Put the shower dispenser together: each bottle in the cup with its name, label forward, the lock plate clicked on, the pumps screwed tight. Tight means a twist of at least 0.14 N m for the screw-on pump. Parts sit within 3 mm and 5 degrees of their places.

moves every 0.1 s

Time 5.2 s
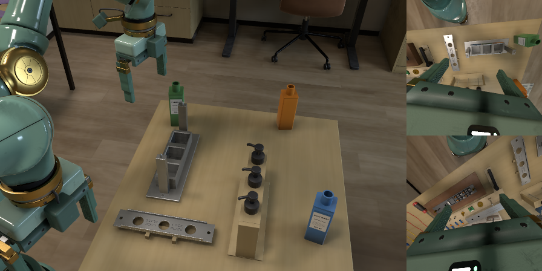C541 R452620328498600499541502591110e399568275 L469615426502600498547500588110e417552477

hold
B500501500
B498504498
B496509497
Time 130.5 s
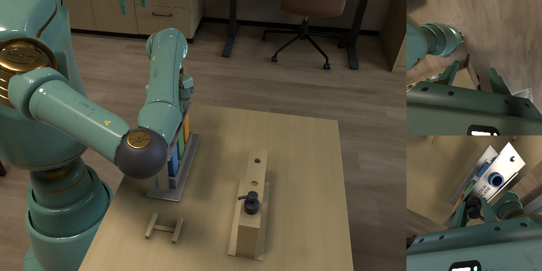C541 R475656444502600501430502429031e471616372 L445623547493599507570500572068e396555591

hold
hold
hold
hold
hold
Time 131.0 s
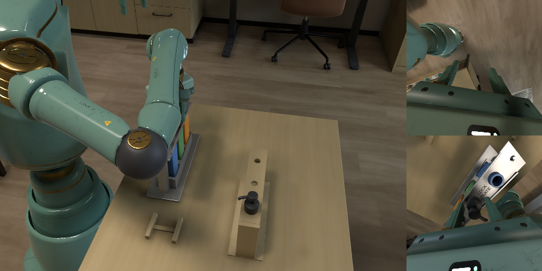C541 R475657444502600501429502430048e471616372 L445623547493599507570500572068e396555591

R499490500
R500480498
R504474493500504500500
R510473485500509501505
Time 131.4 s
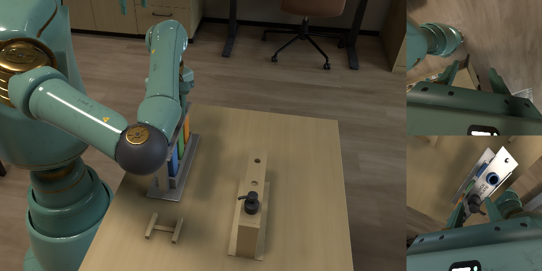C541 R476650443503600501427503431048e472613371 L445623547493599507570500572068e396555591

R520481471500519501500
R530491458500528500500
R535495449500533500500
R537496447500534500500
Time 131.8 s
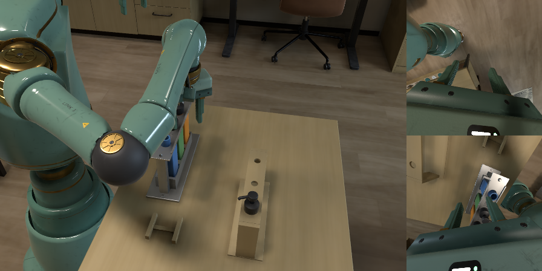C541 R488644428502600501408502462053e463609361 L445623547493599507570500572068e396555591

R537496449499535500500
R537496451499535500500
R537496451499534500500
R538496449499534499500
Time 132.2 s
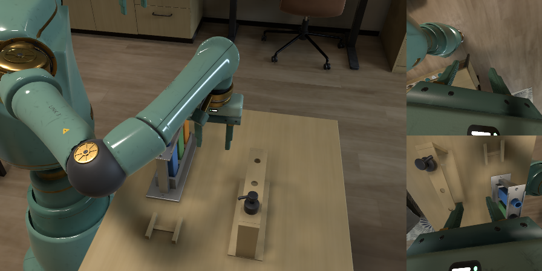C541 R505642408501600500401501512053e457608355 L445623547493599507570500572068e396555591

R537497450499533499500
R535497452499532499500
R531503458499529500500
R526509465499523500500
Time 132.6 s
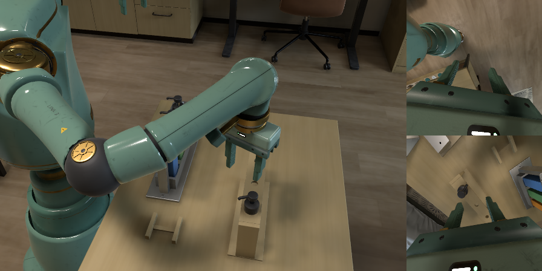C541 R521642388500600500416500555053e457607355 L445623547493599507570500572068e396555591

R516514479498514499500
R506516493
R500511500
R499504501
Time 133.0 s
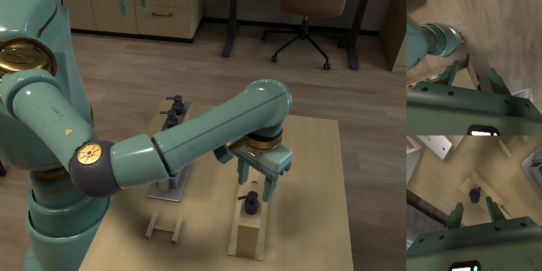C541 R526647382500600498424502565053e458609356 L445623547493599507570500572068e396555591

hold
hold
R500500500
R500501500
R499508501
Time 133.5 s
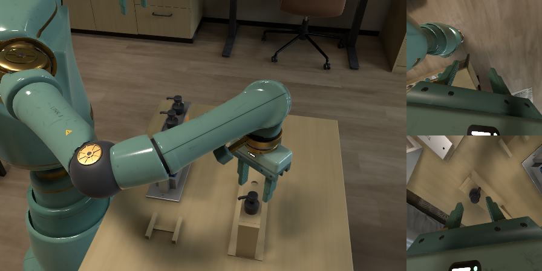C541 R526648382501600498424502565053e458609356 L445623547493599507570500572068e396555591

R498516502
R498525501
R498529501
R499525501
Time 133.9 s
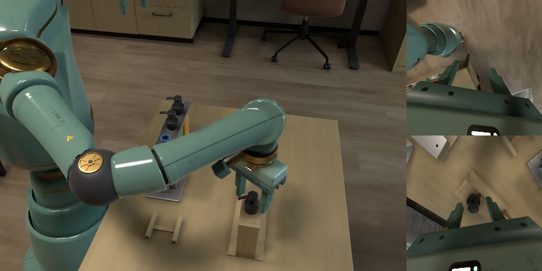C541 R525659383501600498424502565053e457613355 L445623547493599507570500572068e396555591

R499516500
R499508500
hold
hold
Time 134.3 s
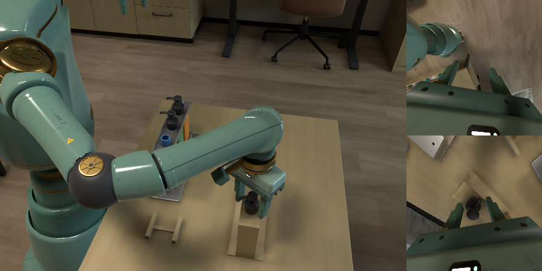C541 R525662383501600498424502565053e456615355 L445623547493599507570500572068e396555591

R500499500501500500460
R500499500501500500460
R499500500500500500465
R499500500
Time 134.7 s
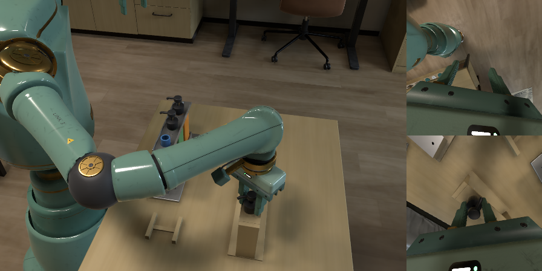C541 R525662383501600498424502565031e456615355 L445623547493599507570500572068e396555591

R499499500
R500494500
R500487500
R500480500
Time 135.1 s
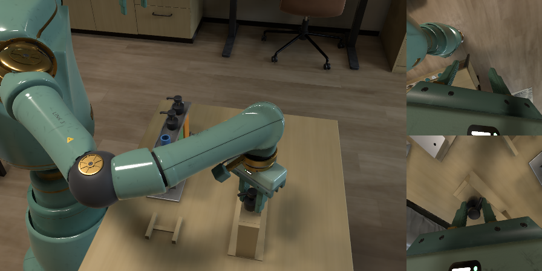C541 R525658383501600498424502565031e456614355 L445623547493599507570500572068e396555591

R500476500
R501480499
R501486499
R500492500
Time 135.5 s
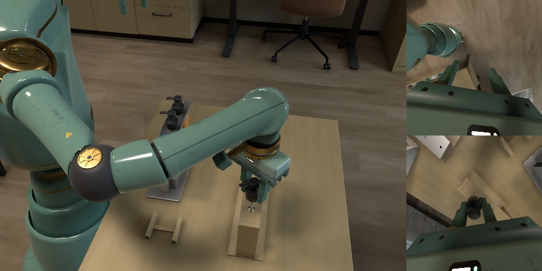C541 R525651383501600498424502565031e457611355 L445623547493599507570500572068e396555591

hold
hold
hold
R500489499
R500478499
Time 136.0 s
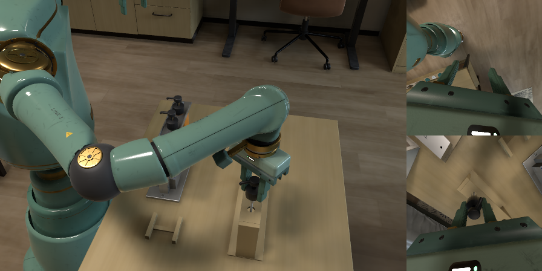C541 R525649383501600499424502565031e458610356 L445623547493599507570500572068e396555591

R499465499
R498457500500499500500e505475503
R498454501500497500500e505470504
R498457501500493500500e503470504
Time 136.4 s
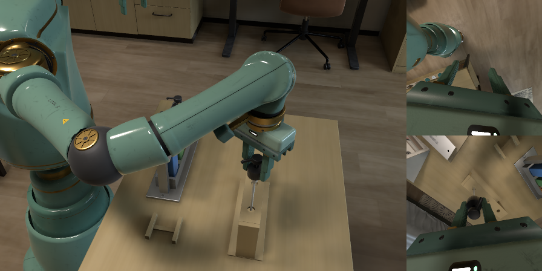C541 R525632383501600499422502563031e459601357 L445623547493599507570500572068e396555591

R493466502500483500500e497472501 Le500500500
R488474503500473500500e493477498
R484482504500466500500
R482488505500461500500
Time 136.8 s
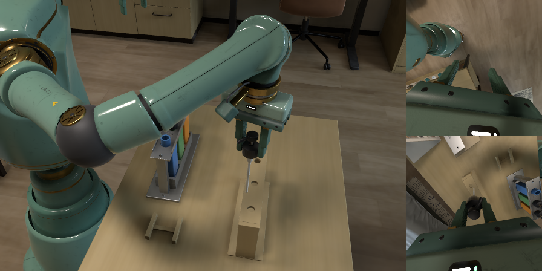C541 R519621384502600499405502532031e456591356 L445623547493599507570500572068e396555591

R481493507500457500500
R480495509500454500500
R479497509500452500500
R478497509500450501500
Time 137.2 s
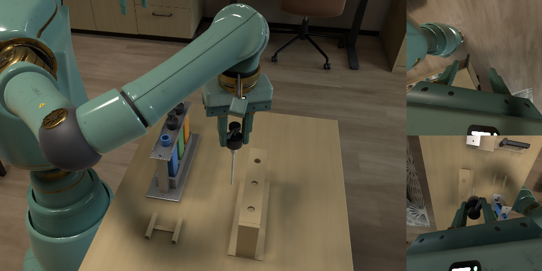C541 R509619386503600500406503466031e452590352 L445623547493599507570500572068e396555591

R479498509500450501500
R480499509500450500500
R481499510501450500500
R481499511501450500500
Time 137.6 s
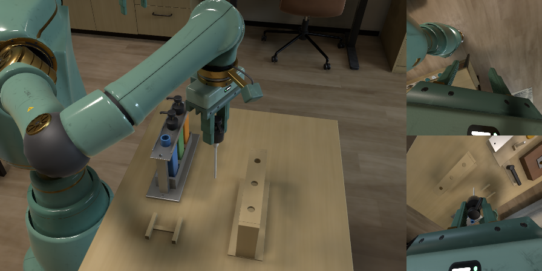C541 R501618388502600501446502416031e448590350 L445623547493599507570500572068e396555591

R481498512500450500500
R482498512500450500500
R483497513500450500500
R484498513500450500500
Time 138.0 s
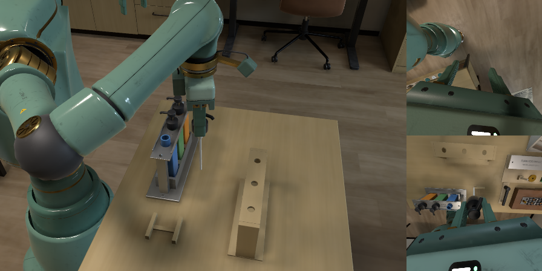C541 R493618391501600502526502403031e445590348 L445623547493599507570500572068e396555591

R485498514500450501500
R485498514501450501500
R486499515501451500500
R486499515501450500500e498492501
